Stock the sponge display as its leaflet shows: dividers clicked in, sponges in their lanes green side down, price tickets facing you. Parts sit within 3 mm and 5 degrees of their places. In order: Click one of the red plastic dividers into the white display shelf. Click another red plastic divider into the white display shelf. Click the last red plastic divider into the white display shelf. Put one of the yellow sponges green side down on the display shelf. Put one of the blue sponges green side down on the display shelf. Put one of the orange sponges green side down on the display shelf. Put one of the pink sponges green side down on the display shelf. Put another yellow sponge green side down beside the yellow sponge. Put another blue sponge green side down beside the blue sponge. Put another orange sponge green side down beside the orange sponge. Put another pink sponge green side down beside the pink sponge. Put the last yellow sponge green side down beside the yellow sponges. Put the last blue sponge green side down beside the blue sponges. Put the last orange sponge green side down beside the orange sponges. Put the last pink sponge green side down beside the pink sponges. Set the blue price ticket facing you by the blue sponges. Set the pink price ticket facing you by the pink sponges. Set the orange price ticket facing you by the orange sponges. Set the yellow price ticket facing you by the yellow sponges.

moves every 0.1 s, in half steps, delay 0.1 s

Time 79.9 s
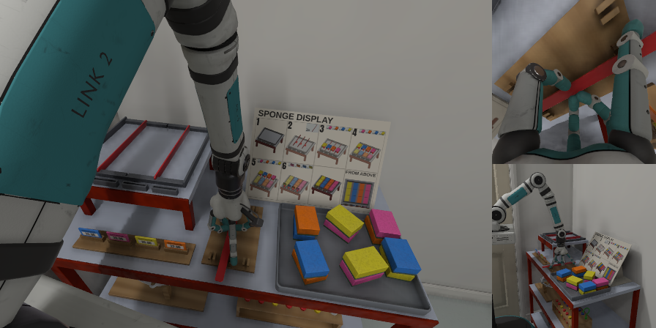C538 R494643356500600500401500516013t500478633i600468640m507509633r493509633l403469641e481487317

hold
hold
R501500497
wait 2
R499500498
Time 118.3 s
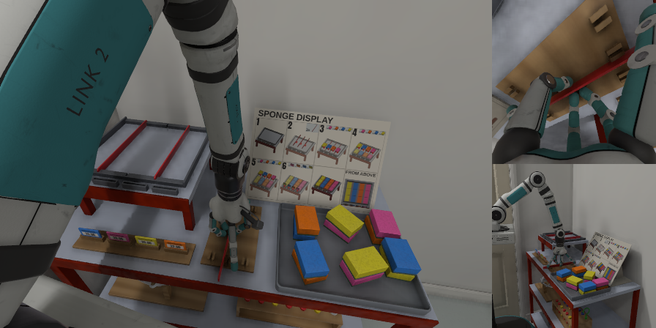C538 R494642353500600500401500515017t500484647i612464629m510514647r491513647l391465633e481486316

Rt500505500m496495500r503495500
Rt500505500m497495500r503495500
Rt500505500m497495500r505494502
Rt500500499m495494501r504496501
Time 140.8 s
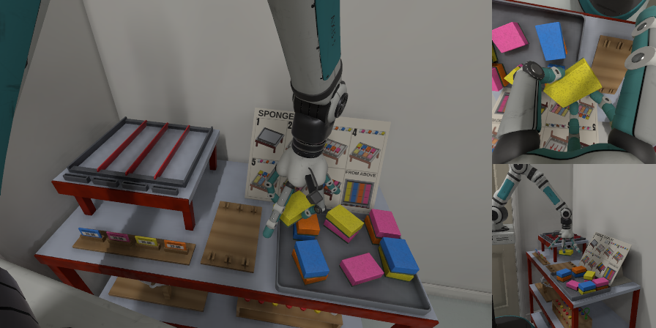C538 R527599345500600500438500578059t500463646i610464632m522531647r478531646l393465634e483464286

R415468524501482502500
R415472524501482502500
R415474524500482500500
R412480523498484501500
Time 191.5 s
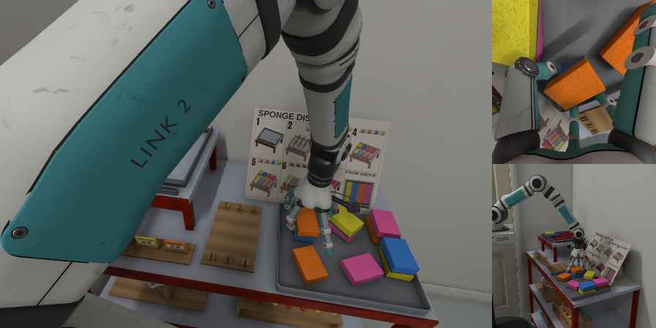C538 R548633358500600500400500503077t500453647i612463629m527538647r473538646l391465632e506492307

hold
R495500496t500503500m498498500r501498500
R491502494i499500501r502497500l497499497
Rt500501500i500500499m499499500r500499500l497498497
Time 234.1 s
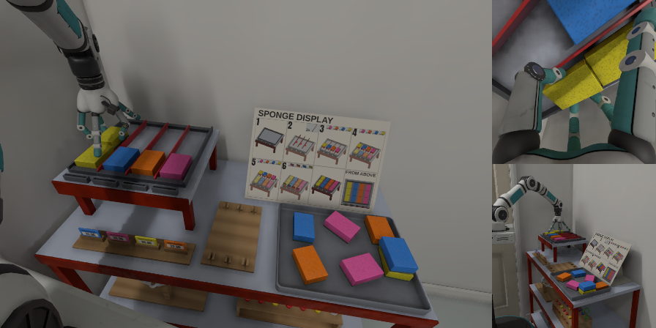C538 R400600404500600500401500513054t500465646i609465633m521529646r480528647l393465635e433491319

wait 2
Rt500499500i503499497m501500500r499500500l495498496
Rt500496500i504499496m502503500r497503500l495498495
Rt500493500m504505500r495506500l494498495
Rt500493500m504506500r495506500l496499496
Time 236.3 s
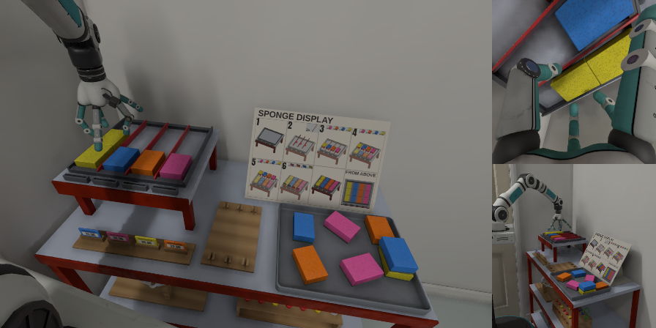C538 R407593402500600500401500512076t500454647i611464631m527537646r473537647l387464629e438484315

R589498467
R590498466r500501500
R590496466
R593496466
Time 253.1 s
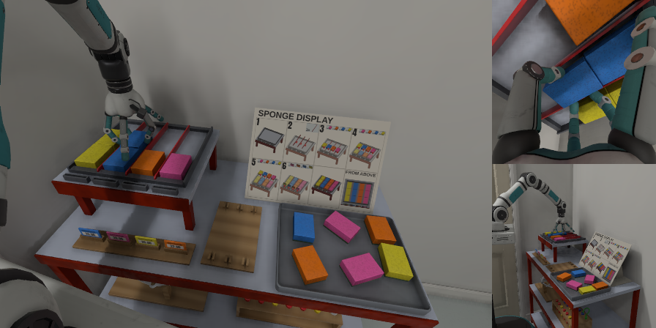C538 R420600402500600500401500514061t500461647i610464631m523531647r477531647l390464631e442485317

Rt500497500l498499498
Ri501500499r499501500
Ri501500499l499500499
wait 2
R503488498
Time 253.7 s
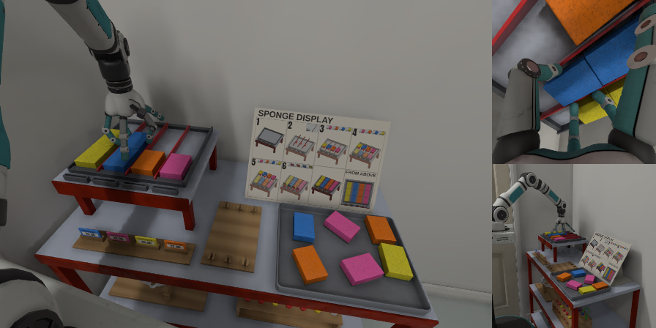C538 R420600402500600500401500514070t500456647i612464629m525535647r475535647l388463629e442485317

R503478498
R507468493
R517466486t500499500m501502500r499501500
R536474475500496500500t500495500m503504500r497504500
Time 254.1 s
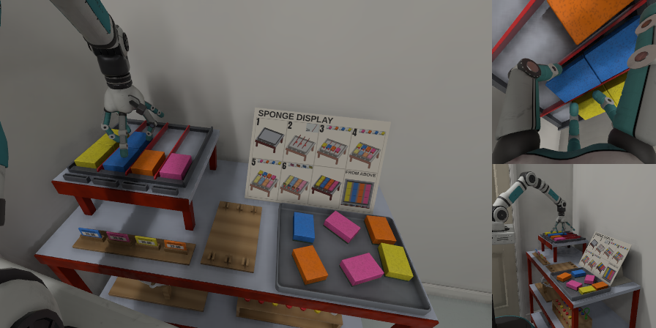C538 R420596402500600500401500514070t500456647i613464629m525535647r475535647l387463629e443483315

R554486466500494500500
R570494457502494499500t500497500
R580496454502494499500
R583496451500494500500
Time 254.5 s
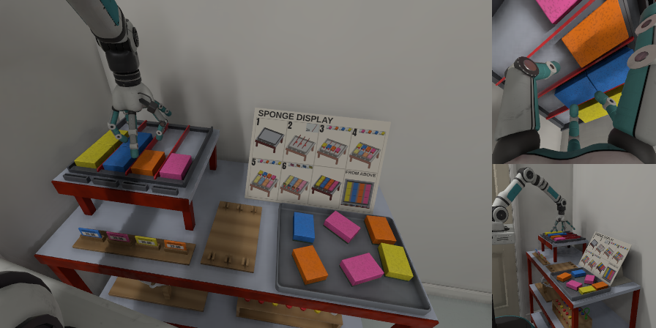C538 R433593394500600501400500510079t500452647i613464629m528538647r472539647l387463629e450474308

R582496450500494500500
R580498451502492499500
R580498451502492499500
R580498451500494500500
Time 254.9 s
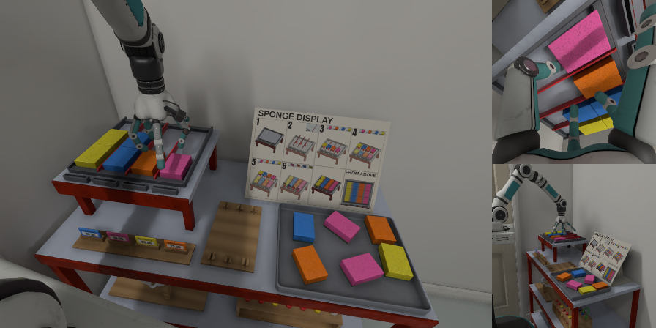C538 R448592386500600502400500505079t500452647i613464629m528539647r472539647l387463629e455469302

R579500449500494500500
R579500449502492499500
R580500451502492499500
R581502452500494500500
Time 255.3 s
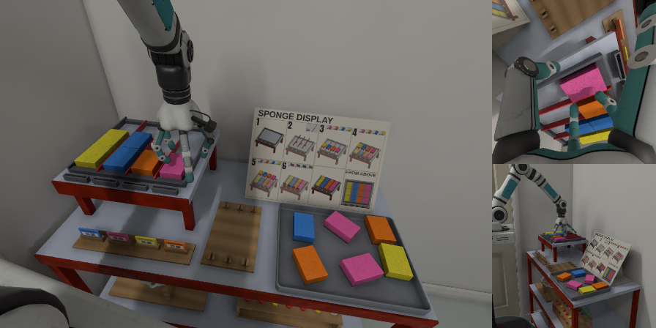C538 R467593374499600503400499499079t500452647i613464629m528539647r472539647l387463629e463464293

R581506452499494498500
R581508452501494497500
R579510452502492499500
R579516452502492499500
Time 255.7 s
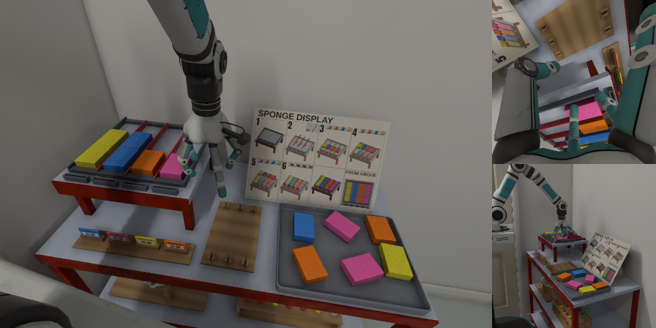C538 R485595364499600503400500494079t500452647i613464629m528539647r472539647l387463629e469462289

R580520451500494500500
R579524452500494500500
R579528452502494499500
R576530451502494499500
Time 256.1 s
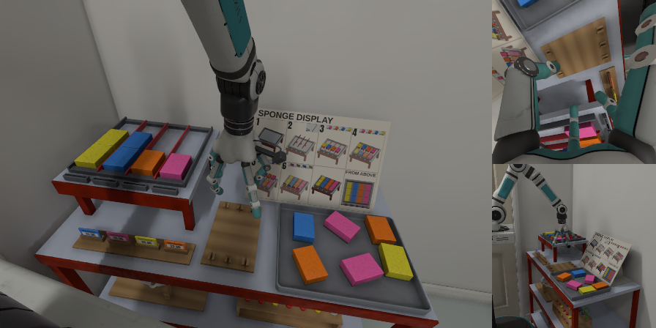C538 R499599356498600504401499490079t500452647i613464629m528539647r472539647l387463629e474463288

R571534452502494499500
R572538454501494497500
R574540455501494497500
R574540455500494500500
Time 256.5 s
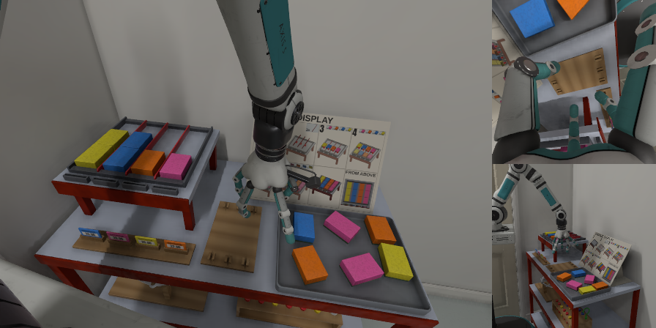C538 R517607345499600505401500484079t500452647i613464629m528539647r472539647l387463629e485466289

R574538455500494500500
R572536456502494499500
R570534460502494499500
R562536463502494499500
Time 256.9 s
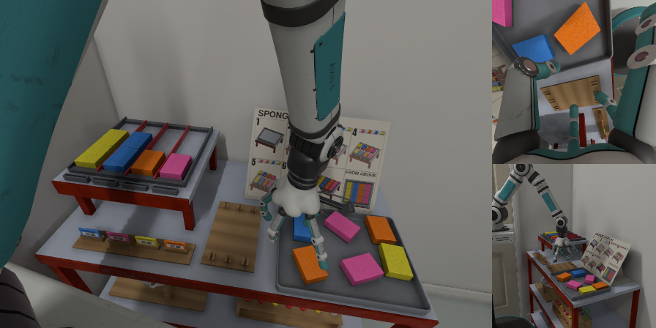C538 R533616336498600506402499480079t500452647i613464629m528539647r472539647l387463629e496471289

R553538467
R540542473499496498500
R529548478
R517550489
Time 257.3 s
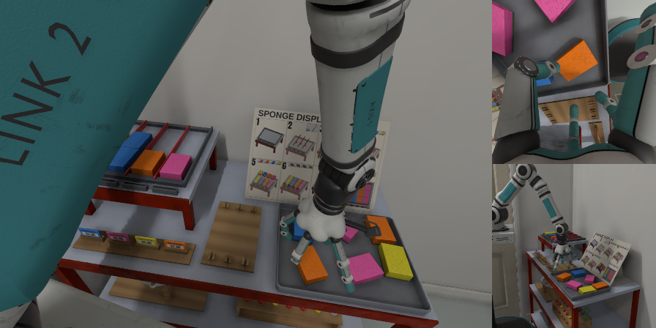C538 R544625330498600505403499476079t500452647i613464629m528539647r472539647l387463629e505477291

R507546496502500499500
R502540499
R499534498
R498528497
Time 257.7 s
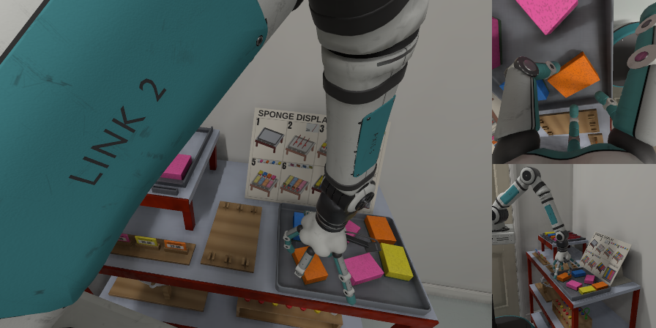C538 R546634329498600506403499476079t500452647i613464629m528539647r472539647l387463629e509482293

R498522497
R499516498
R499508498
R499504498
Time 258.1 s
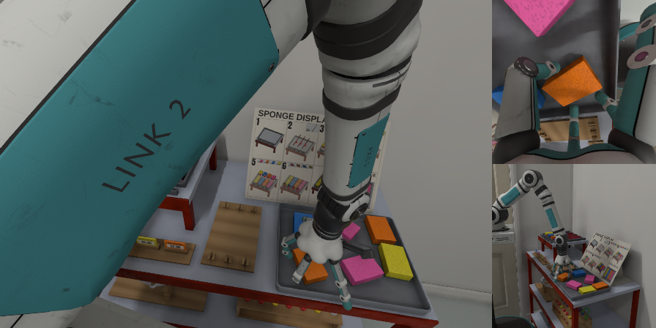C538 R545639329498600506403499476079t500452647i613464629m528539647r472539647l387463629e511486295

hold
hold
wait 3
R497498499
hold
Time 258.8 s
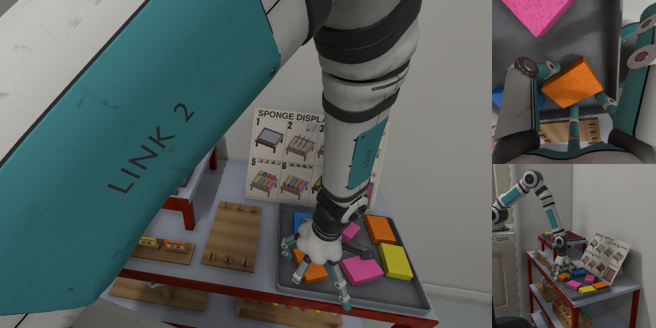C538 R545640329498600506403500476079t500452647i613464629m528539647r472539647l387463629e512486296

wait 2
R499500498m500499500
Rt500504499i498500502m498497499r502497499l502501502
R499500498t500501500i500499500m499499500r501499500l499500500
Rt500504500i501500500m497496500r503496500
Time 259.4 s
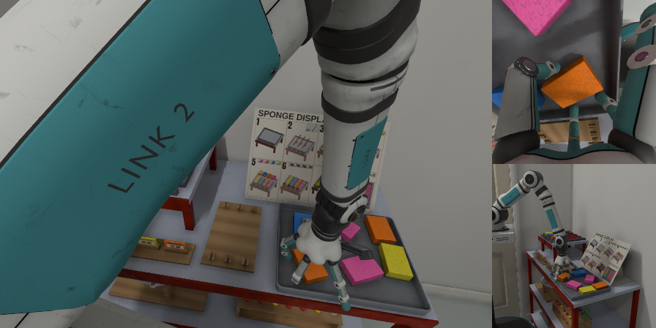C538 R545640329498600506403500476076t500454646i612463630m527537646r473538646l388464630e512486296

Rt500506500m496495500r504494500
Rt500510500m497496500r506492500
Rt500505500m497496500r503496500
Rt500504500m497496500r503496500
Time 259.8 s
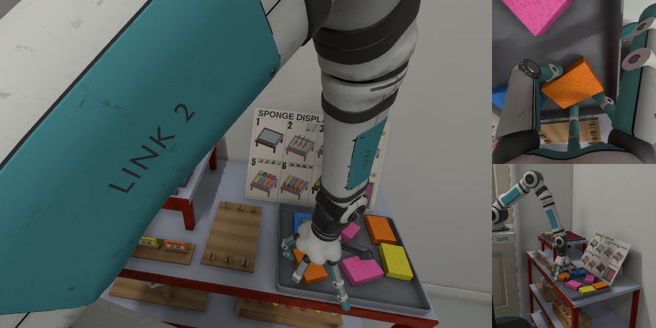C538 R545640329498600506403500476065t500460646i612464630m524533647r476533646l388464630e512486296

Rt500501500m499499500r501499500
Rt500505499i499500500m498498499r502496499l501500500
Rt500507497i496501504m497496498r503495498l504501504
Ri493502506l507502506
Rt500507498i493502505m497495499r504494498l507502505
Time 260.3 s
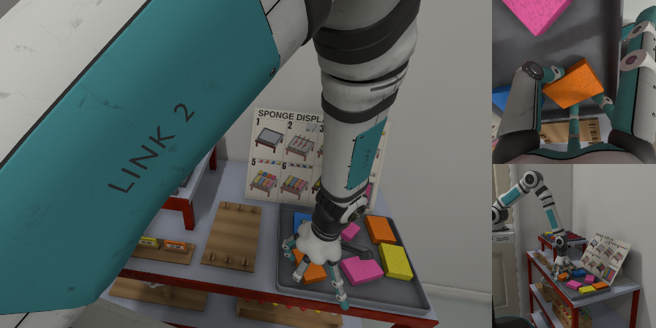C538 R545640329498600506403500476060t500463646i608465634m523532646r478531646l392465633e512486296

Ri494502505l506502505
Ri495502504l505502504
Ri494502504l506502504
Ri497501502l503501502
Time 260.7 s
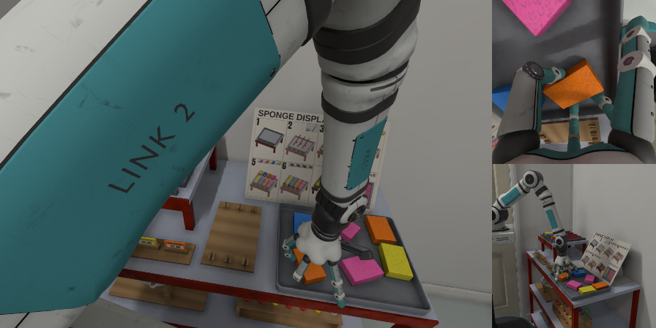C538 R545640329498600506403500476057t500464646i602467638m522530646r478530646l397466638e512486296

hold
R499498498t500505499i498501501r503495499l504501502
R499494498
R499488498t500505499i497501502m497496499l505502503
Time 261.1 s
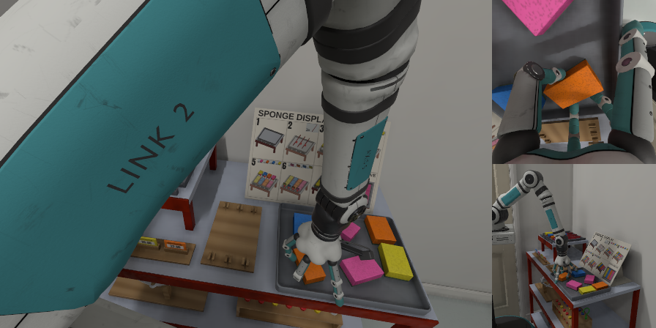C538 R545640329498600506403500476055t500465646i599468641m522530646r479529646l400467639e512486296

R499480498t500506499i496501502l506502503
R499474498
R499466498t500504499i499500500m498498499
R497458499t500502499i500500499r502498499l499500500
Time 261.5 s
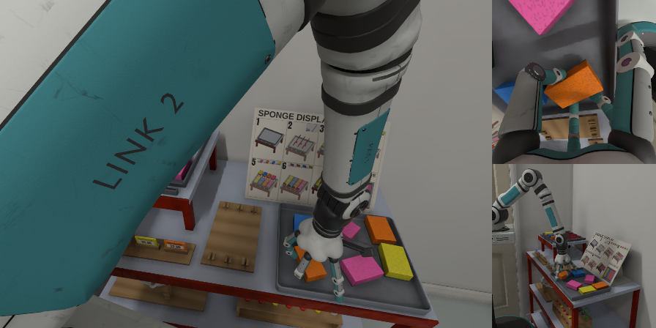C538 R545637329498600506403500476053t500466646i595470643m521529646r479528646l406470643e510484294

R494450502t500501500i503499498m499499500r501498500l496499498
R489446505i506498496r501499500l493498496
R476444514500504500500t500501500i508497495m500501500l492497495
R462444523t500500499i508497495l492497494
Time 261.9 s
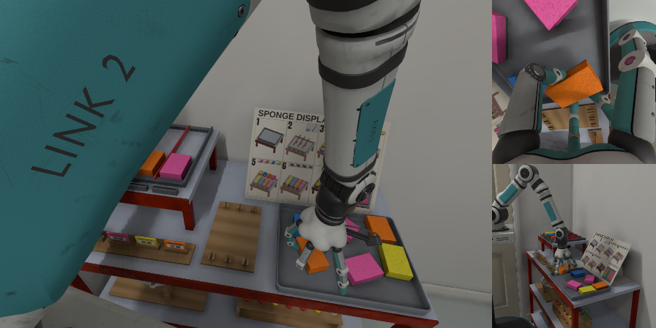C538 R544627330498600506403500476053t500466647i597469641m521529646r479528646l404469642e505477291

R454446529498506501500i507497495m501501500r500499500l493498495
R449448532498506501500i505498496r500499500l494498496
R446448534500506500500t500501500i504499497l495498496
R446448534500508500500t500502500m499499500r501499500
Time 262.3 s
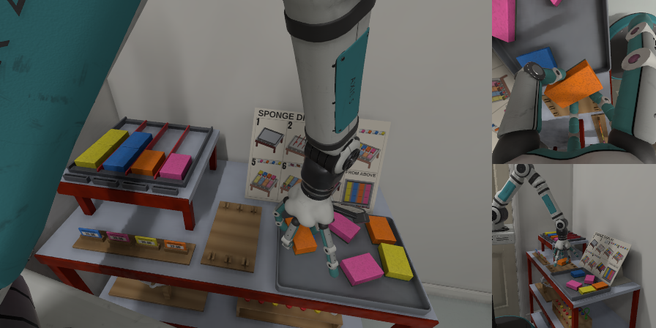C538 R535615336499600505402500480054t500465646i605466635m521530646r479528647l395466635e495470289

R446448534500508500500t500503499i500500501m498498499r502498499l500500499
R446450534498506501500t500502499i497501502l503501502
R447454536499506503500t500501500m500498500r501498500
R445456537501506502500i499500501m501499500r500499500l501501501
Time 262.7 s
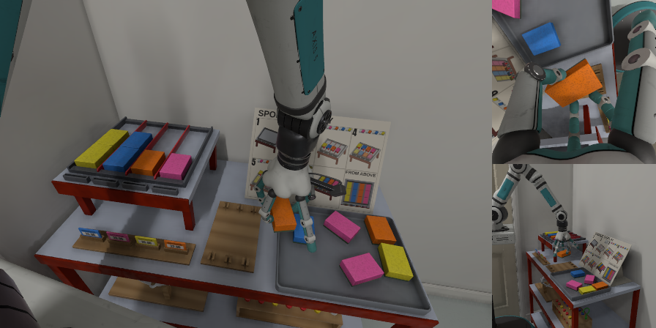C538 R521603344500600505401500486053t500466646i606466635m520529646r481528646l394465634e482464286

R442460539500506500500i501499499l499500500
R439462539500506500500i502499498l498499499
R440468540501508502500i502500498l498499498
R438472540499508503500i503499498l498499498
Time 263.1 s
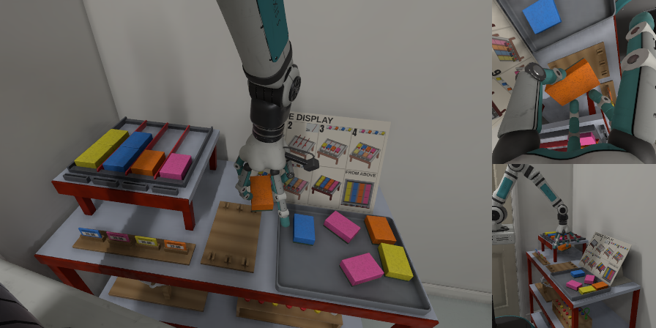C538 R509595353500600505400501491053t500466646i606465635m521528646r480528647l393465634e475461285

R435476539498506501500i503499498
R435480539500506500500
R436484541501506502500i502500498l498500499
R436488541501506502500
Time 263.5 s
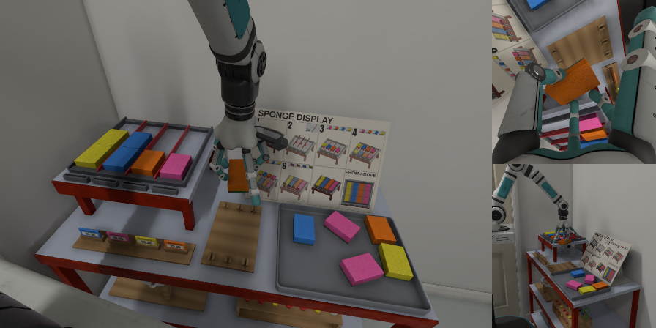C538 R495591362500600504400500496053t500466646i609464632m521528646r480528647l391465633e470461287

R435494544501506502500l499500499
R435498544500506500500i503499497l499500499
R434498542500506500500
R434496542501506502500l497499497
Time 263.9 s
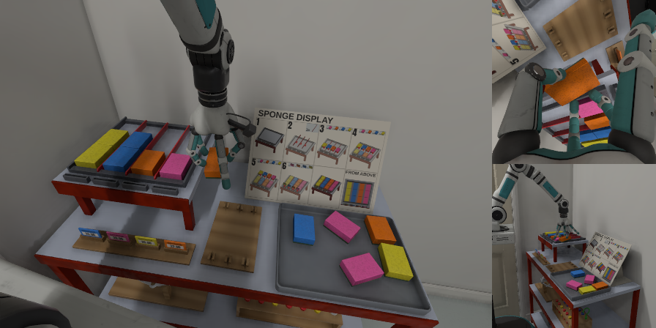C538 R480590372501600504400501501053t500466646i608465634m521528646r480528647l392465633e466463292

R434496542501506502500
R434496542501506502500
R434496542499506503500
R434496542500504500500r500499500
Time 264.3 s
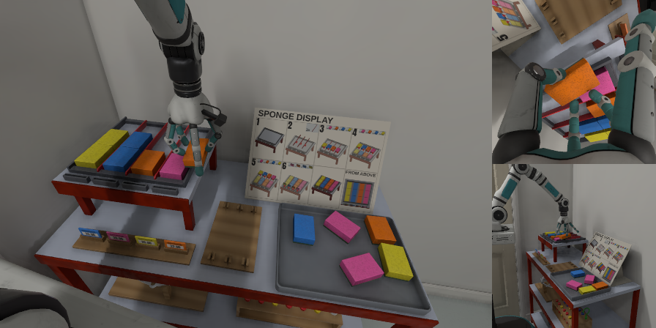C538 R468589380500600504400500505053t500466646i608465634m521528646r480528647l392465633e462466296

R436498541500504500500
R439498539501506502500
R446498534501506502500
R451496531501504502500
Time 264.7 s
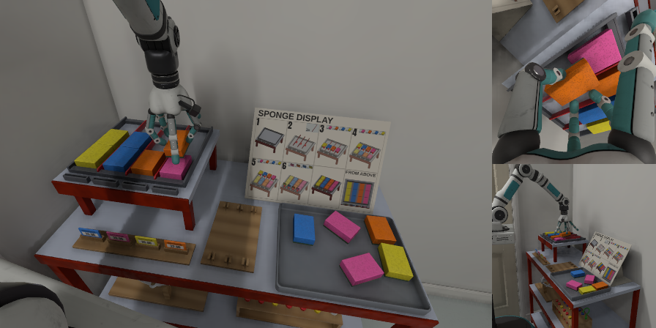C538 R453589390500600503400500509053t500466646i608465634m521528646r480528647l392465633e457470303

R456496527500504500500
R461498524500504500500
R466504521
R475508517501502502500
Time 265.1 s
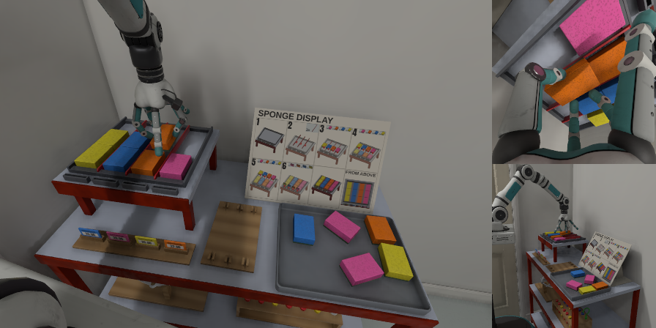C538 R443589396501600503401500512053t500466646i608465634m521528646r480528647l392465633e453474307

R487514509
R495516503
R499512498
R501506497
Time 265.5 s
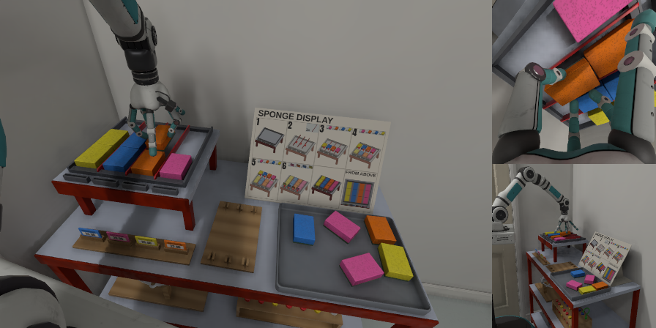C538 R439593399500600503401500513053t500466646i608465634m521528646r480528647l392465633e451477311

R502504496
hold
hold
hold
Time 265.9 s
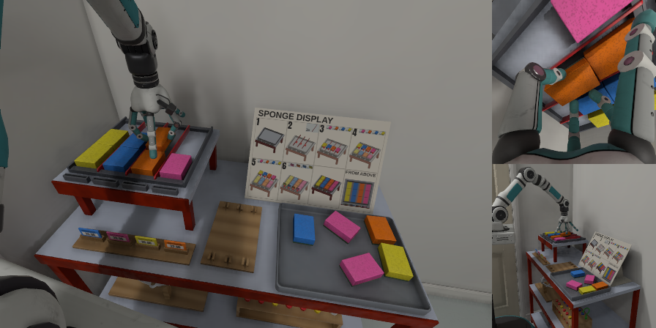C538 R439594399500600503401500513053t500466646i608465634m521528646r480528647l392465633e451477311

hold
hold
R503496498
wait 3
R503498498497498502500
R502500499491496504500
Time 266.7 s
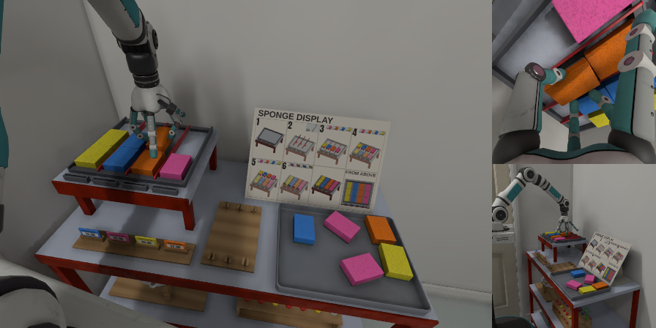C538 R440593399500600503401500513053t500466646i608465634m521528646r480528647l392465633e451477311

R503502501487496506500
R503504501486494507500
R503506501487494506500
R502510499491496504500
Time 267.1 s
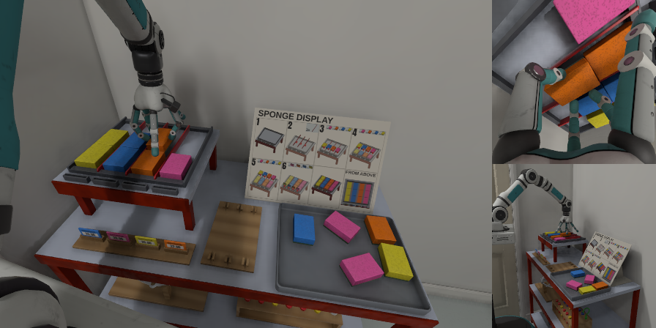C538 R440594400496600493401496509053t500466646i608465634m521528646r480528647l392465633e452482316

R501512497494498502500
R501512497
R501510497t500500501
R501508497
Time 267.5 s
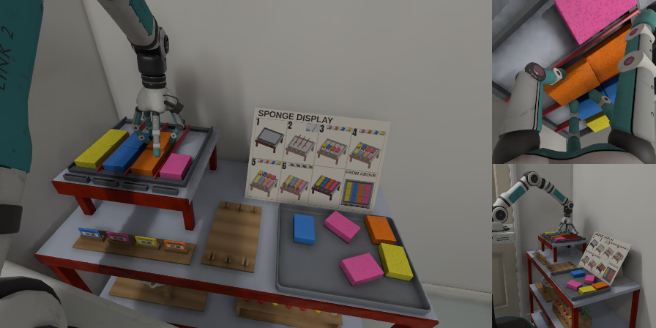C538 R440597400495599490400496508053t500466646i608465634m521528646r480528647l392465633e452484318

R503506498
Rt500502499
Rm499500501
R501498497
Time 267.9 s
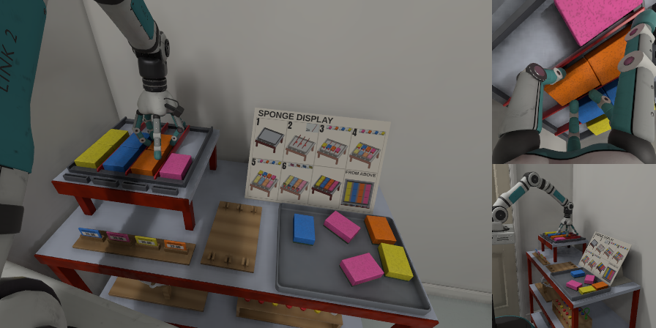C538 R440599400495599490400496508053t500466647i608465634m521528646r480528647l392465633e452484318

hold
hold
Ri503499497l498499498
Rt500501500i501500499l499500499
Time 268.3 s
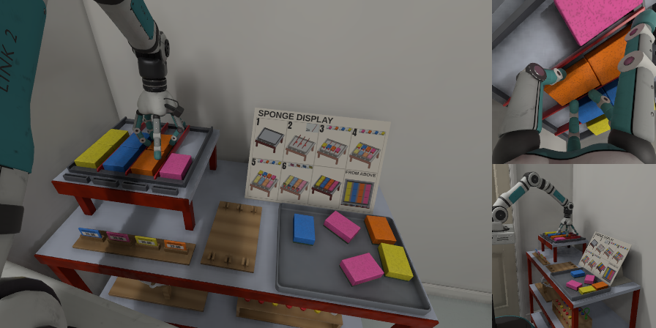C538 R440599400495599490400496508053t500466647i608465634m520529647r480528647l392465633e452484318

Rt500499500i501500500r500501500l499500500
Rm501501500r499501500
Rt500499500
Rt500498500i500499500m502502500r499501500l500499500
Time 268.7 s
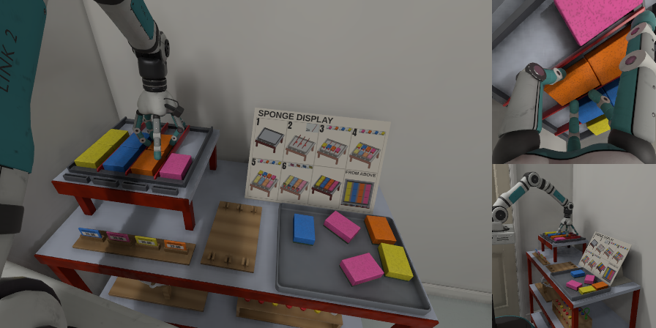C538 R440599400495599490400496508054t500466647i607466634m520529647r479529647l392466634e452484318

Rt500496500i501500500m502503500r498503500l501500501
Rt500493500i502499499m505506500r496505500l498499499
Rt500493500i503499497m504505500r496505500l497499497
Rl496499496
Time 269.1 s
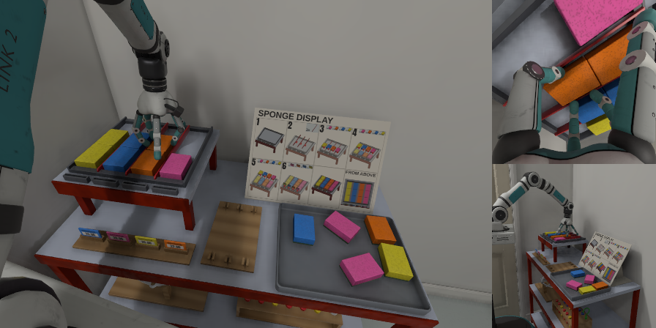C538 R440599400495599490400496508061t500462647i609465633m523532647r477531647l392465633e452484318

Rt500498500i503499497l497499497
Ri502499498
hold
Rl496499496
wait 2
R501488497l498499498
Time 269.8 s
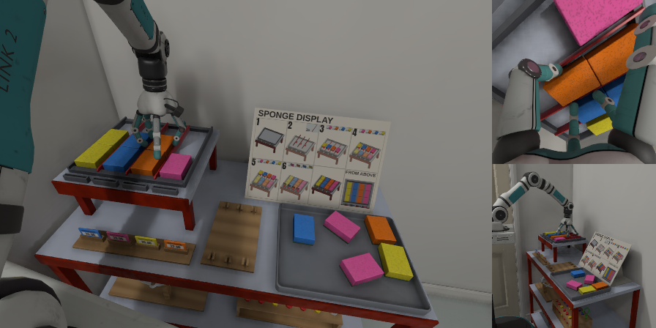C538 R440599400495599490400496508070t500457647i612464630m526535647r475535647l390465632e452484318

R503478498
R513472491500504500500
R528472484500506500500t500499500r499501500l496499496
R547478473503512501500t500495500m502503500r497504500
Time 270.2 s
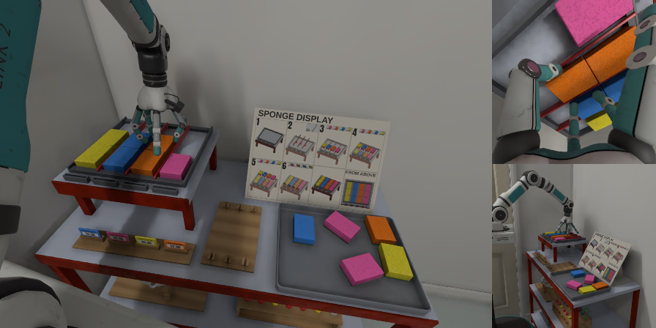C538 R441595399495599490401496510070t500457647i612464630m526535647r475535647l391464632e453483317

R563488465503516501500m503504500
R576496459502518499500l498499498
R584498456503520498500
R587498453503522498500
